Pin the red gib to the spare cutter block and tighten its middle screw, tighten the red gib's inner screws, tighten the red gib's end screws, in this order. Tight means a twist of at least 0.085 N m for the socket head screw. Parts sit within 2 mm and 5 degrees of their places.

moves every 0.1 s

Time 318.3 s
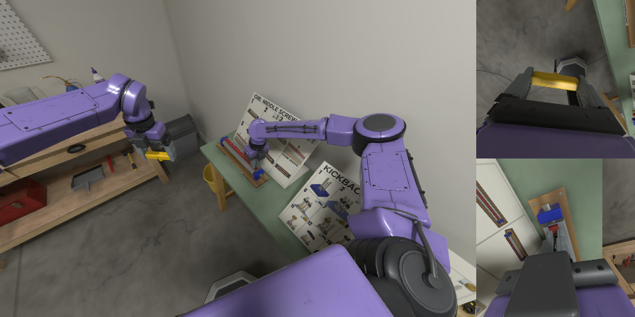C550 R518652370499600500413499451008e582566326 L433603340499600499600501492083e398541265

R499500499499569500500e494490501
R499500499499569500500
R499500499499569500500
R499500499500569500500e491487501
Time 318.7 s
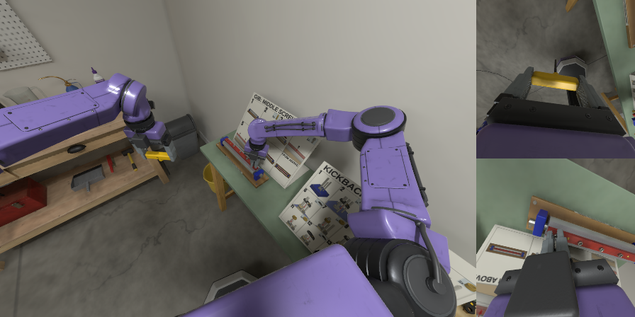C550 R517653371499600500412499547008e579562326 L433603340499600499600501492083e398541265

R499500499500569500500
R499500499500569500500
R499500499499569500500e490487500
R499500499499569500500
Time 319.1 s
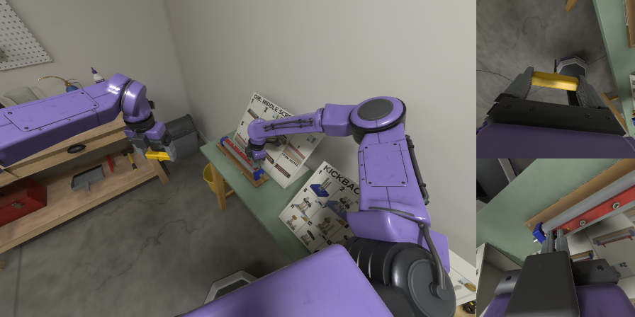C550 R518653371500600501482499598008e576556326 L433603340499600499600501492083e398541265

R498500499500569500500
R498500499500569500500e485484499
R498500499500568500500
R499500500500568501500
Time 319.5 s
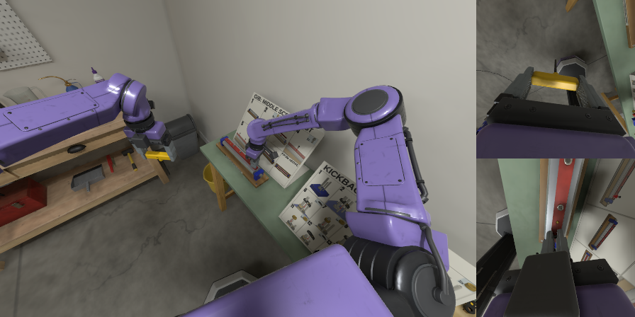C550 R518652372501600501557499582008e571551326 L433603340499600499600501492083e398541266

R499500500500569501500e482484498
R499500500500569500500
R499500500500569500500
R499500500500569500500e476485496
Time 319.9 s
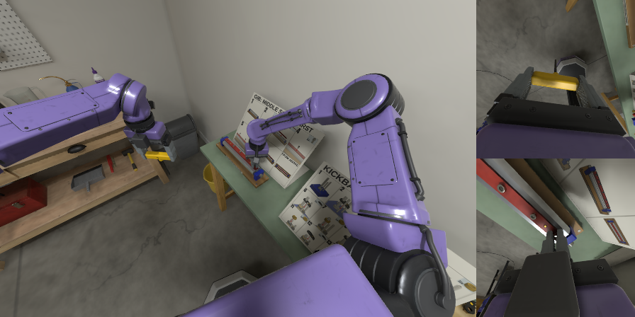C550 R519653372501600500600499497008e563544325 L433603340499600499600501492083e398541266

R499500500500569500500
R499500500500569500500
R499500500500569500500e473488494
R499500500500569500500
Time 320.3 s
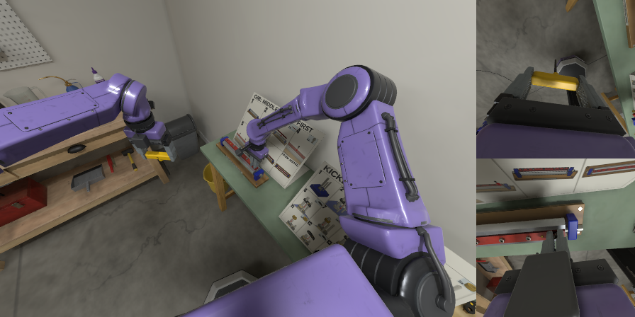C550 R519653371500600500568499427008e553539323 L433603340499600499600501492083e398541266

R499500500500568500500
R499500500500568500500e472493492
R499500500500568499500
R499499500500565499500
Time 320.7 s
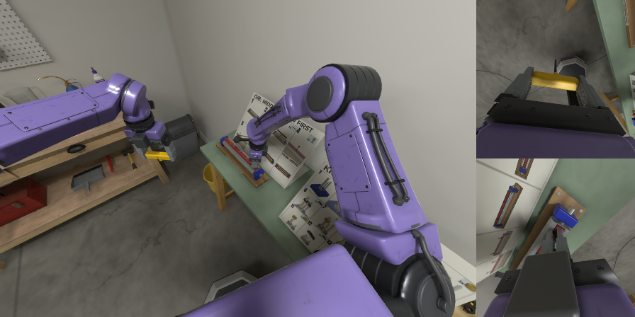C550 R519653370500600499486499401008e543536320 L433603340499600499600501492083e398541265

R499499500500544500500
hold
hold
R499499500500500500500
hold
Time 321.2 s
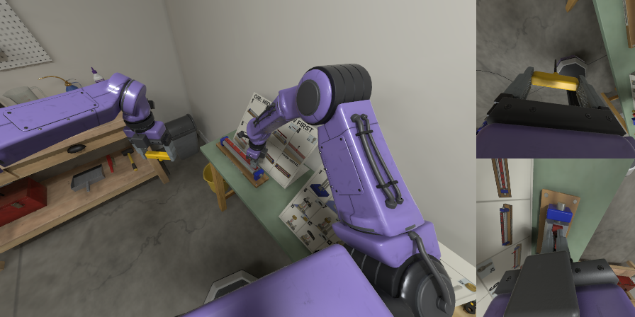C550 R518653370500600499449499414008e538536318 L433603340499600499600501492083e398541265

hold
R499499500500500500514
hold
hold
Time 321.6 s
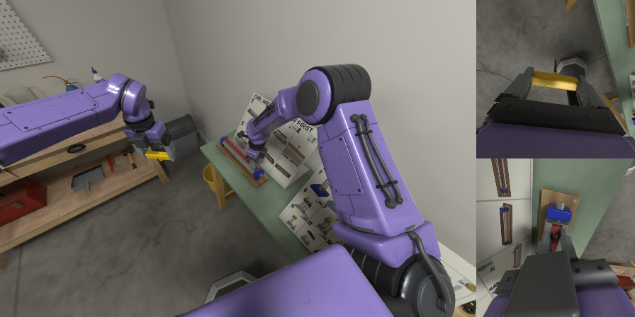C550 R518652370500600499449499414022e538536318 L433603340499600499600501492083e398541265

hold
R500499499
R500490498500499500500e505493497
R500480497500495500500
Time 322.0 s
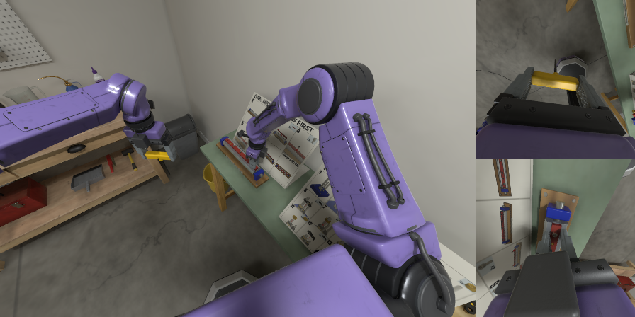C550 R518651370500600499449499414022e539535318 L433603340499600499600501492083e398541265

R501473494500482500500
R502473490500466500500
R502476485500453500500
R502479482500445500500e530484492
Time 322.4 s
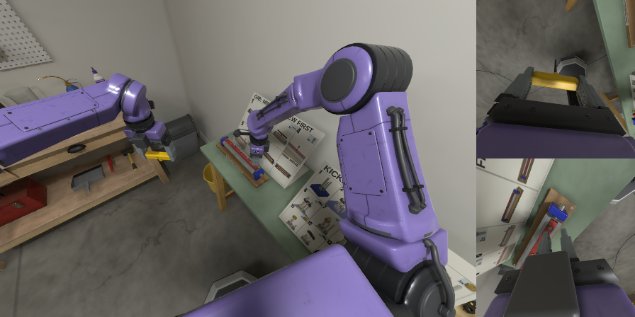C550 R519641366500600499493499400022e545528314 L433603340499600499600501492083e398541266

R502481481500442500500e533487493
R502481481500442500500e535490493
R502481481500442500500e534493493
R502481481500442500500e535496493
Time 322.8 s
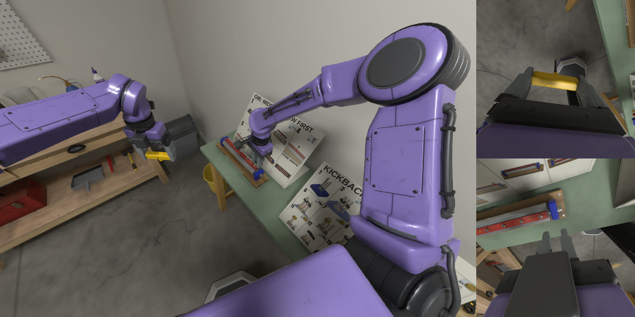C550 R520635360500600500556500417022e558524311 L433603340499600499600501492083e398541265

R502481482500442499500e535499494
R502482482500442499500
R502483482499444499500
R502484482499447500500e532506496
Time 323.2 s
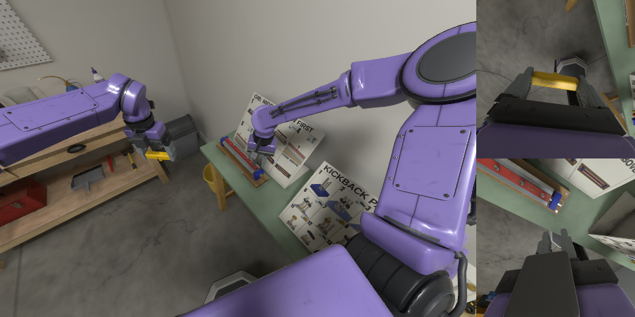C550 R520628354501600501598499478022e570523309 L433603340499600499600501492083e398541265

R501487485499458500500e526506497
R501490489500470500500e519505498
R500495494500484499500
hold
